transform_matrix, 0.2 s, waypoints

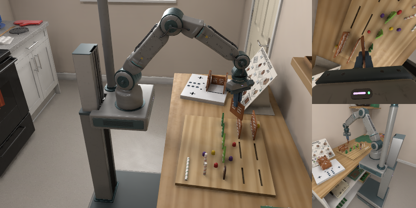R 609 -75 222, 6 -9 -99, -86 -51 0, 6. Base. Camera 359 -1272 984, -10 83 -55, 99 11 -1
matrix: 0.506 -0.860 0.057 0.609 -0.855 -0.510 -0.092 -0.075 0.108 -0.002 -0.994 0.222; gripper: 0.006
base: 0.000 0.000 0.000

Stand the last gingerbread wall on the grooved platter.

matrix: 0.579 -0.813 0.065 0.601 -0.808 -0.583 -0.086 -0.030 0.108 -0.002 -0.994 0.221; gripper: 0.005
